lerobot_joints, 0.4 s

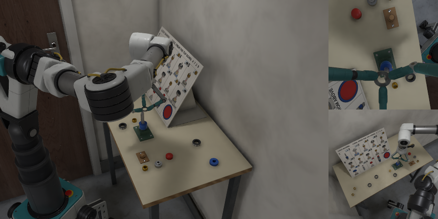R joints 59 117 -55 129 -77 83 98, 260 -430 114, 0 0 -100, -15 99 0, 22, tips 0 -17 167, 15 8 168, -16 9 168. Torso joints 307. Base. Camera -523 -985 875, 68 40 -61, 51 -86 0
{"j1.pos": 58.9, "j2.pos": 116.7, "j3.pos": -55.0, "j4.pos": 129.4, "j5.pos": -77.1, "j6.pos": 82.8, "j7.pos": 97.9, "grip.pos": 13, "thumb_x.pos": 0.0, "thumb_y.pos": -16.6, "thumb_z.pos": 166.6, "index_x.pos": 14.7, "index_y.pos": 8.2, "index_z.pos": 167.5, "middle_x.pos": -16.3, "middle_y.pos": 8.9, "middle_z.pos": 167.5, "t1.pos": 307.2, "forward.pos": 0.0, "left.pos": 0.0, "turn_left.pos": 0.0}

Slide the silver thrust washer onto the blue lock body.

{"j1.pos": 57.9, "j2.pos": 114.2, "j3.pos": -53.2, "j4.pos": 130.5, "j5.pos": -77.7, "j6.pos": 83.3, "j7.pos": 101.4, "grip.pos": 4, "thumb_x.pos": 0.0, "thumb_y.pos": -12.2, "thumb_z.pos": 164.2, "index_x.pos": 10.7, "index_y.pos": 5.1, "index_z.pos": 164.8, "middle_x.pos": -11.4, "middle_y.pos": 6.1, "middle_z.pos": 165.0, "t1.pos": 307.2, "forward.pos": 0.3, "left.pos": 0.0, "turn_left.pos": 0.0}
